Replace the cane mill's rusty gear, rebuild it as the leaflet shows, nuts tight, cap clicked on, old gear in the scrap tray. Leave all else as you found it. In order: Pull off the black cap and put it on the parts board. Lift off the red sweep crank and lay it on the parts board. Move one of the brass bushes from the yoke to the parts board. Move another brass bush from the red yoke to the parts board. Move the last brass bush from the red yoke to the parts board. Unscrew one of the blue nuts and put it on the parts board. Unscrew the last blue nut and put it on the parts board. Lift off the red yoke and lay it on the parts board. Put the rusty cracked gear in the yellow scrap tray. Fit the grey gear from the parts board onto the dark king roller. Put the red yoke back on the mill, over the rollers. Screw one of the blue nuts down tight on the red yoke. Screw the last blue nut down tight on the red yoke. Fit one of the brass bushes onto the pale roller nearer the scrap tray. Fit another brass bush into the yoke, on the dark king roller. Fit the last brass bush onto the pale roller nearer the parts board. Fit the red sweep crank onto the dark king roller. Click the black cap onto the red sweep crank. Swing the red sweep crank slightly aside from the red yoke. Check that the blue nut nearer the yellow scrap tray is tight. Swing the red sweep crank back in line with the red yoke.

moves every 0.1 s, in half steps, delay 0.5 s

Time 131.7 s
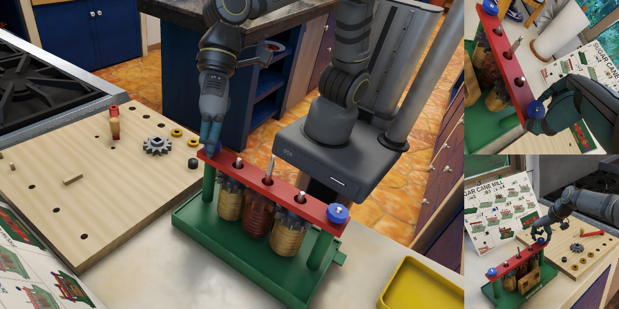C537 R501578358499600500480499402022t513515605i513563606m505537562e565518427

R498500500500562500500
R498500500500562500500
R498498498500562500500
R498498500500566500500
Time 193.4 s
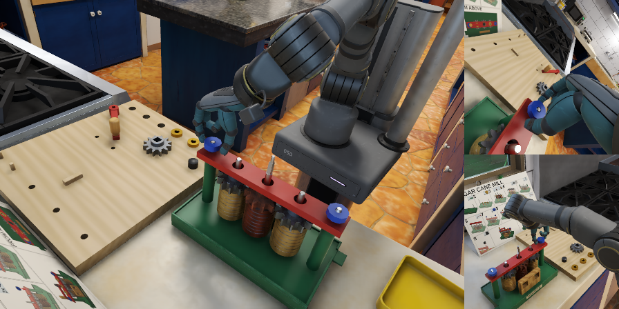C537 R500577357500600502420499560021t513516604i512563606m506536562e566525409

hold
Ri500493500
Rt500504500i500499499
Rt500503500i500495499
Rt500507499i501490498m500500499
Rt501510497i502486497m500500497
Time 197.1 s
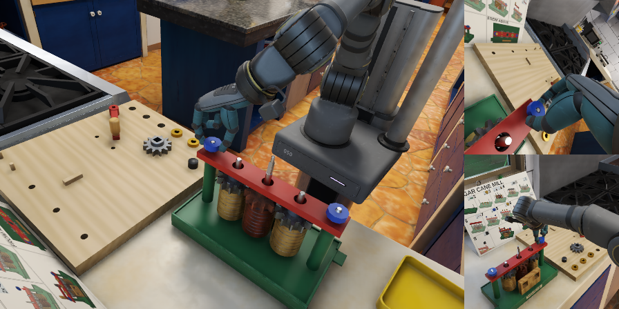C537 R500577357500600502406499534014t514521604i512557605m506537553e569521415

R498498500500462500500
R498498500500462500500
R498500500500462498500
R500498500500462500500
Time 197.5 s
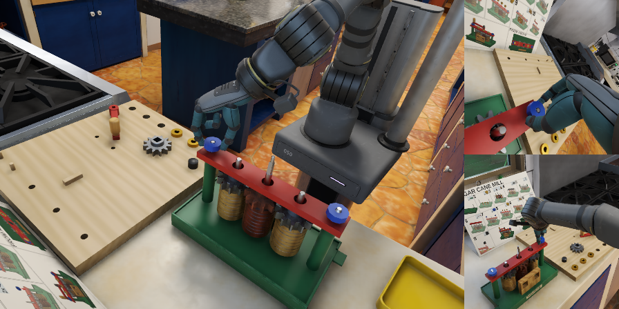C537 R500577357499600501401499511014t514521604i512557605m506537553e571519421

R500498500500462500500
R500498500500462500500
R498498500500470500500
hold
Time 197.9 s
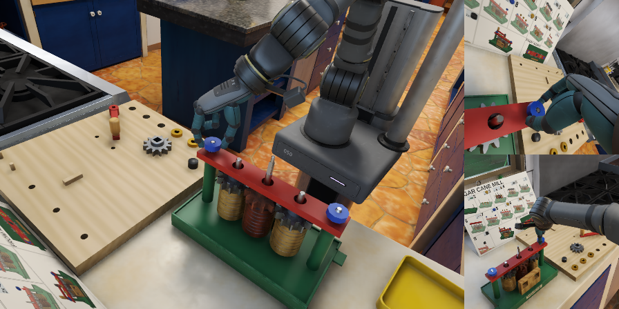C537 R500577357499600501401499488014t514520604i513557605m506537553e572517425

hold
hold
hold
R500500500500488498500
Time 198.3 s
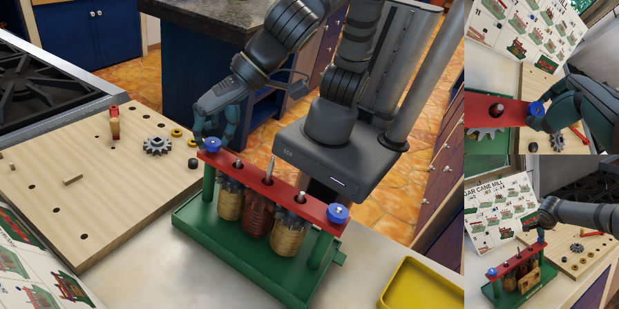C537 R501577357499600501406499465014t514521604i513557605m506537553e573516428

R500500500500468498500
R500500500500448498500
R500498500498440500500
R500498500498436500500t499512497i502487497
R498498500500434500500
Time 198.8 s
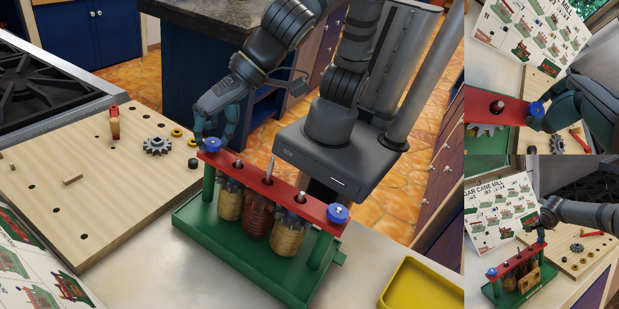C537 R501577357499600501408499461014t514520604i513557605m506537553e573516429

R498500500500432500500
R498500500500432500500
R498500502500428500500
R498500500500422500500
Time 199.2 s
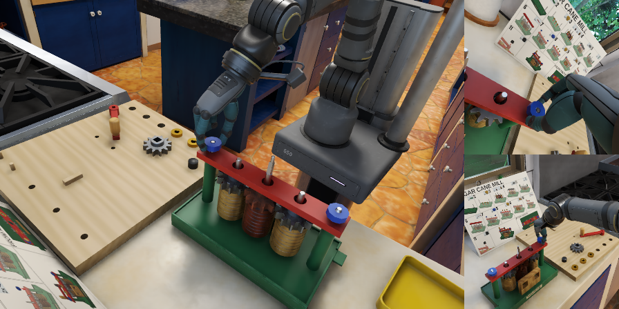C537 R501577357499600501424500436014t514521604i512557605m506537553e573516430

R498500500500418500500
R498498500498416500500
R500500500500416500500
R500500502500414498500
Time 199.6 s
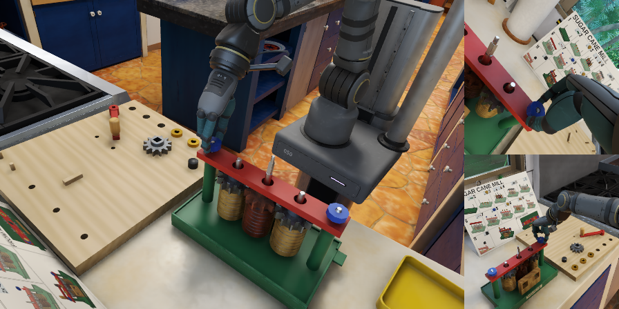C537 R501577358499600501455500411014t513520604i513556606m506537553e570517430

R500500500500416498500
R498500502500418498500
R500500502500420500500
R500500502500438500500
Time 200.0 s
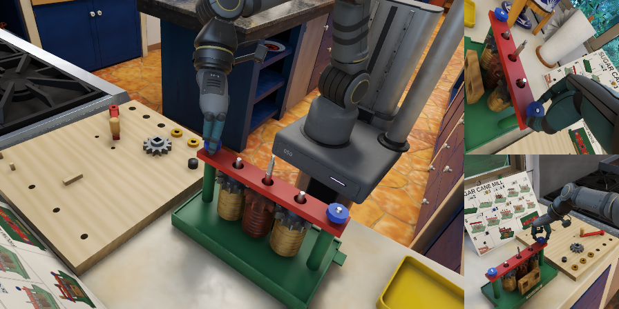C537 R501577358498600500503500400014t513520604i513556606m506537553e562519427

R500500502502464500500
hold
hold
hold
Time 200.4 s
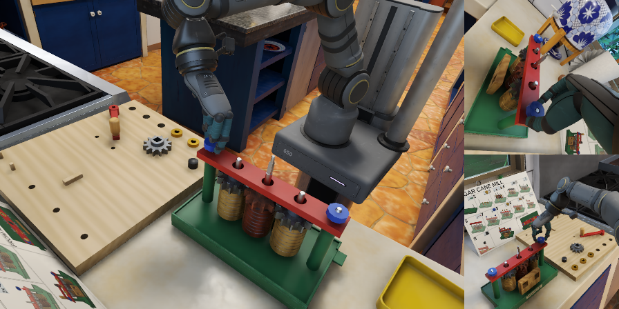C537 R500577358499600499551499414014t513520604i513556606m506537553e551526422

R500500500500500500500
R500498500
hold
R500496500
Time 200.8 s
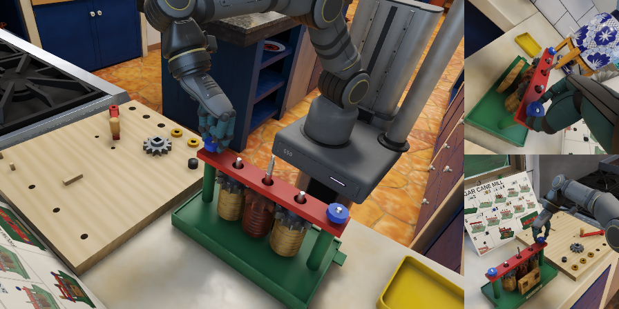C537 R500577358499600499569499427014t513520604i513556606m506537553e544531419

hold
hold
R500500500
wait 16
Rt500508499i501492498
Rt500502500i500498500
Rt500499500i500501500
Rt500499500i500502500
Rt500498500i500502500
Rt500498500i500502500
Rt500496500i500504500
Rt500497500i500505500m500500501
Rt500500499i500503500m500499505
Rt500501500m500499506
Rm500499506
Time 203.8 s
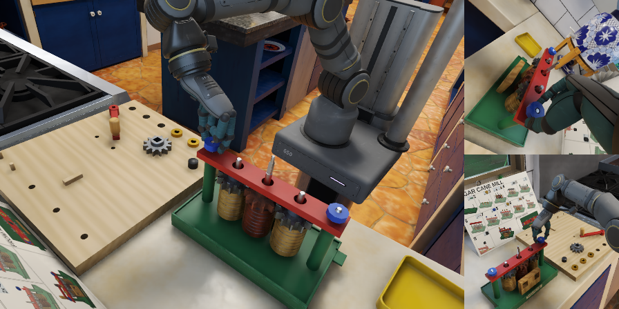C537 R501577358499600499569500427018t513517605i512558606m506537553e545531418

Rm500500505
hold
hold
hold
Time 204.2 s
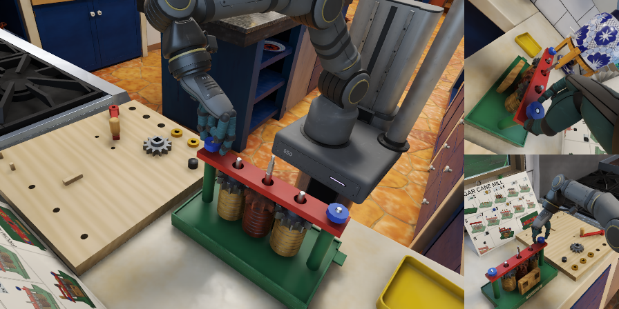C537 R501577358499600499569500427022t513515604i512563606m506537556e545531418

hold
hold
hold
hold
hold
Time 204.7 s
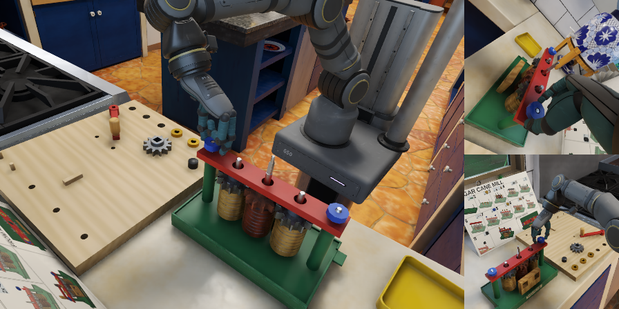C537 R501577358499600499569500427021t513516605i512563606m506536562e545531418

R500500500500508500500
R498500500500530500500
R498498502500556500500
R498498502500570500500
R500498502500576500500
R500500502500576500500
R500500502500576500500
R500498502500576500500
R500498500500576502500
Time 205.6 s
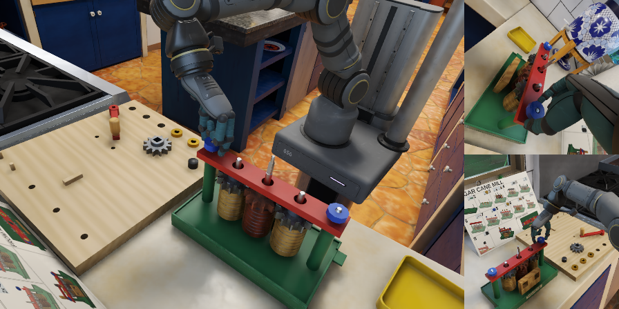C537 R500577358499600499557500418021t513516605i512563606m506536562e548528420

R500498500500576502500
R498500502500574502500
R498500502500574500500
R498498500500574500500
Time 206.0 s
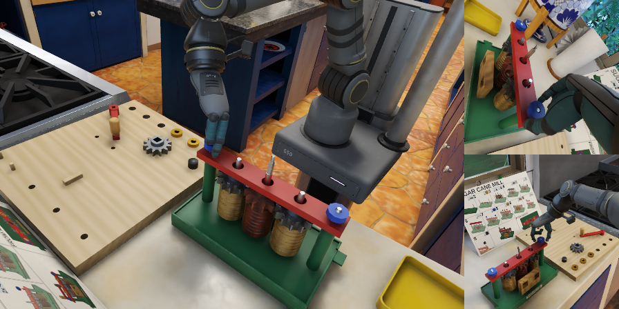C537 R501577358499600500513500401021t513516605i512563606m506536562e558521426

R498498500500568500500
R498498498500562500500
R500500498500558500500
R500500498500560500500
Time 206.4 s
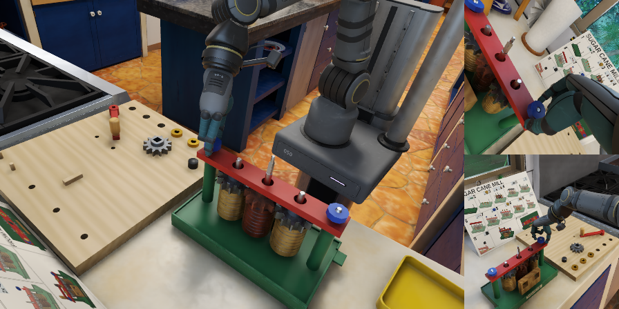C537 R501577358499600500467500405021t513516605i512563606m506536562e568517430

R498500500500566500500
R498500500500572500500
R496500499500574502500
R496498499500576502500
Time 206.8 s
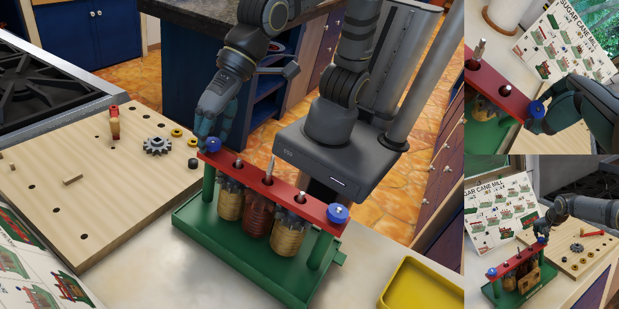C537 R501577358499600501432500427021t513516605i512563606m506536562e572516431

R496498501500576502500
R498498502500578500500
R500500500500576500500
R500500500500576500500
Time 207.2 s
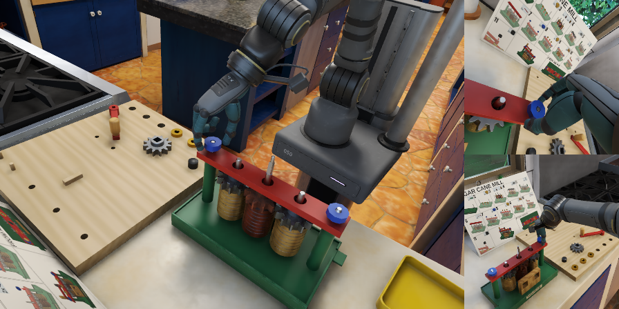C537 R501577357500600501409500458021t513516605i512563606m506536562e573516429

R498500500502576500500
R498500500502576500500
R498502498500576500500
R500502500500568500500
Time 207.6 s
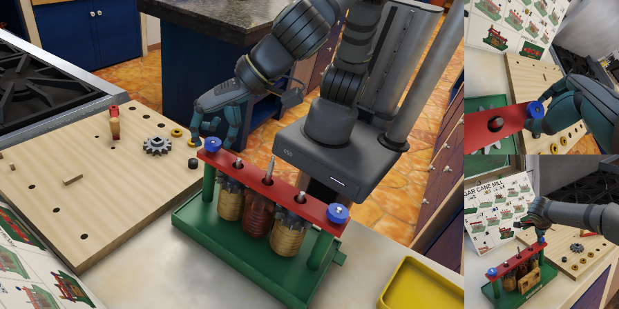C537 R500577357500600501400500503021t513516605i512563606m506536562e571518423

R500500500500544500500
hold
hold
hold
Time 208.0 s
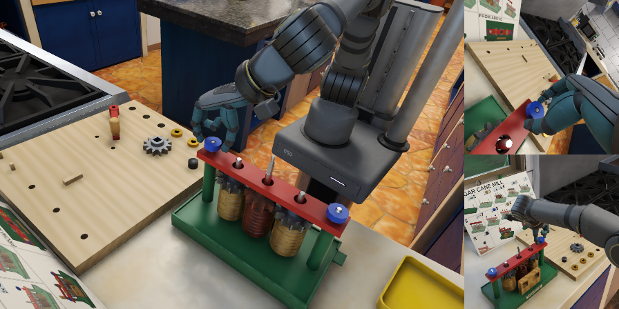C537 R500577357500600502412500548021t513516605i512563606m506536562e567523413

hold
hold
hold
Rt499505500i500494500
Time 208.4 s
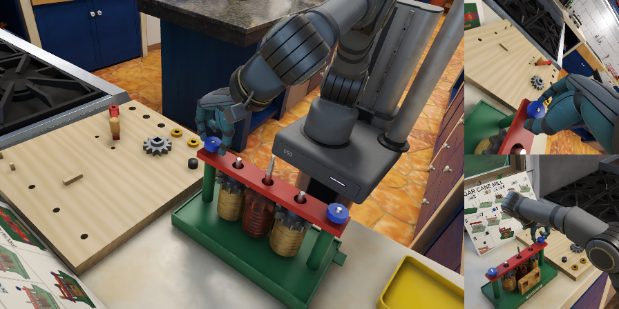C537 R500577357501600501431499573021t513516605i512563606m506536562e564528405

Ri500493500
Rt499506500i500492500
Rt500506499i500497499
Rt501503499i501494498
Rt501507498i502490497m500500499
Rt501510498i502486497m500500497
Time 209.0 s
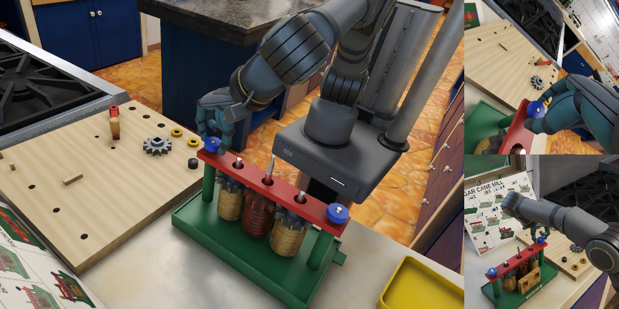C537 R500577357501600501431499573018t513518605i512560606m506536562e564528405

Rt501511497i502486496
Ri502486497m500500497
Rm500500497
hold
Rm500500497
hold
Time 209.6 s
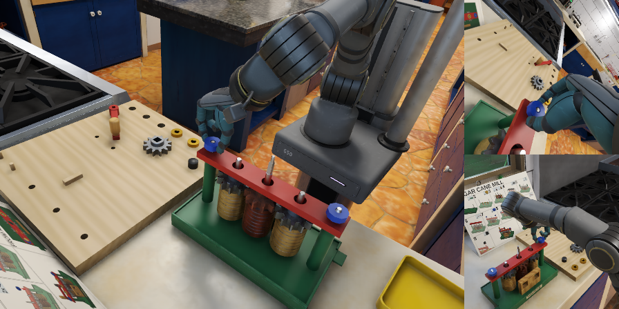C537 R500577357501600501431499573014t513521604i513557605m506536561e564528405

hold
Rm500500498
hold
hold
R500500502m500501499
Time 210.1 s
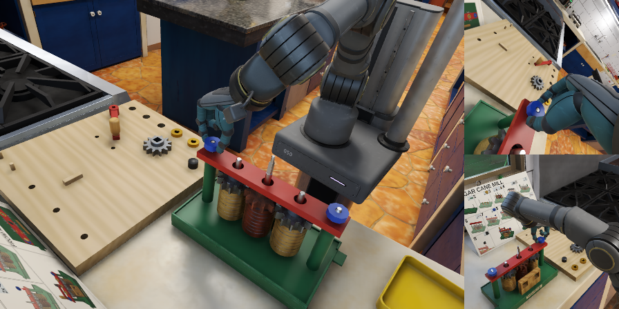C537 R500577357501600501431499573013t513521604i513557606m506537556e564528405

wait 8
R498500500500492500500
R498500500500464500500
R498498500500436500500
R498498500500418500500
R498498500500410500500
R500498500500406498500
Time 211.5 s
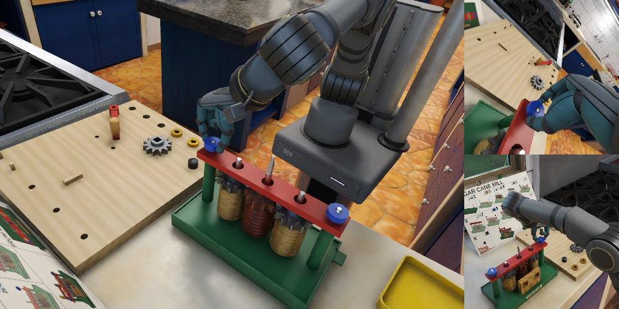C537 R500577357501600501431499573014t513521604i513557606m506537553e564528406

R500498500498402498500
R500500500498402498500
R500498500498402500500
R500498500500404500500
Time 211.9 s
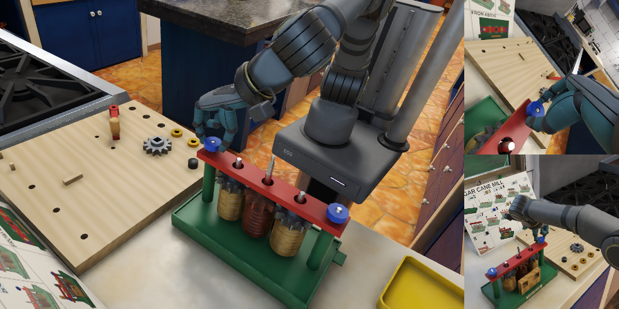C537 R500577357500600502409499542014t513520604i513557606m506537553e567523412

R500498500500416500500
R498498500498428500500
R498498500498438500500
R498498500498440500500
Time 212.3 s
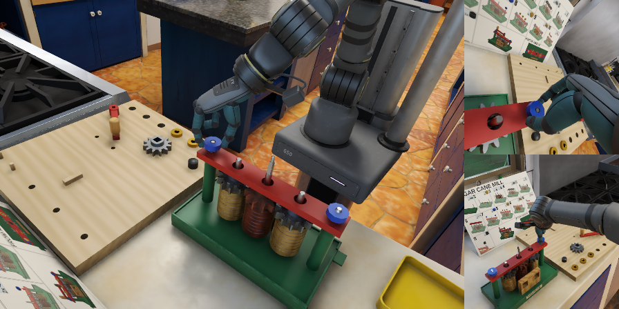C537 R500577357500600502401500484014t513520604i513557606m506537553e572517425

R500498500500440500500
R500498500500430498500
R500498500500416498500
R498498500500406500500
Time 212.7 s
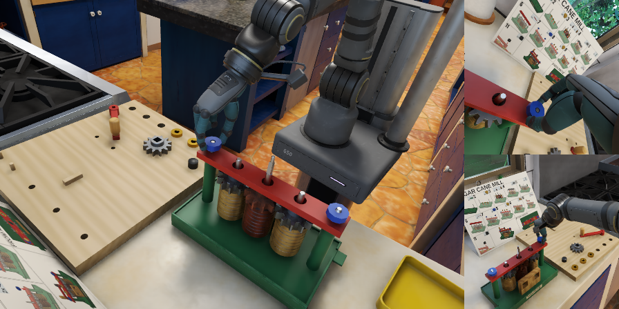C537 R501577357499600501421500439014t513520604i513557606m506537553e573516431

R500498500498402500500
R500498500498400500500
R500500500500402500500
R500500500500406500500
